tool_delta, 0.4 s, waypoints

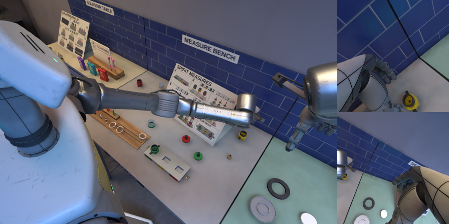R 341 392 305, 0 100 0, 87 0 50, 104, tips 9 -10 133, 25 112 135, 7 113 135, -11 113 131. L 417 770 667, -1 100 0, -71 -1 -70, 55, tips 13 -15 134, 26 -86 136, 7 -86 135, -11 -43 71. Base. Camera 892, 0 72 70, 100 -1 0

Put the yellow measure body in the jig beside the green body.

R500500500t500500500 L501502572500500500501t500500500i500500500m500500500r500500500 B500500500
